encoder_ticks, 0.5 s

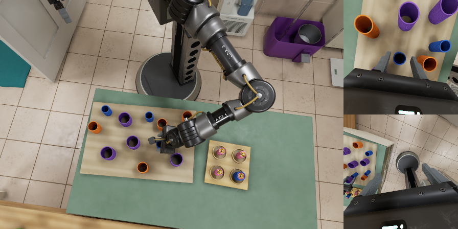R joints 134 -9 -108 86 -67 45 -173, 453 59 427, 0 0 -100, 0 -100 0, 110. L joints 109 106 -129 108 -51 0 -119, 317 587 94, 34 -19 -92, -48 -88 0, 54. Torso joints 875. Camera 363 748 1101, -14 -25 -96, -91 41 3
3578,1944,821,3026,1286,2566,85,110,3286,3255,580,3274,1465,2045,691,54,875

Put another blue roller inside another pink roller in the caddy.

3578,1943,819,3023,1286,2567,83,110,3204,3205,526,3242,1607,2056,694,55,875
